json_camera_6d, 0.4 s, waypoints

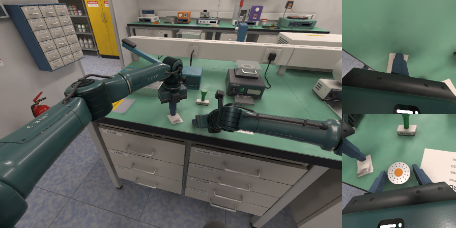R 135 28 618, -13 7 99, 98 -10 14, 72. L 8 -7 664, 2 79 61, 94 -22 26, 0. Head 15 38. Camera 1267, 0 -79 -61
{"right": {"position": [0.135, 0.028, 0.618], "rotation": [-0.112, -0.992, 0.056, 0.985, -0.103, 0.141], "gripper": 0.072}, "left": {"position": [0.008, -0.007, 0.664], "rotation": [-0.336, -0.572, 0.748, 0.942, -0.219, 0.256], "gripper": 0.000}, "head": [0.261, 0.664]}

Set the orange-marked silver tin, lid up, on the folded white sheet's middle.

{"right": {"position": [0.135, 0.028, 0.618], "rotation": [-0.107, -0.993, 0.052, 0.985, -0.098, 0.143], "gripper": 0.053}, "left": {"position": [0.006, -0.001, 0.671], "rotation": [-0.339, -0.574, 0.746, 0.941, -0.217, 0.260], "gripper": 0.000}, "head": [0.261, 0.664]}
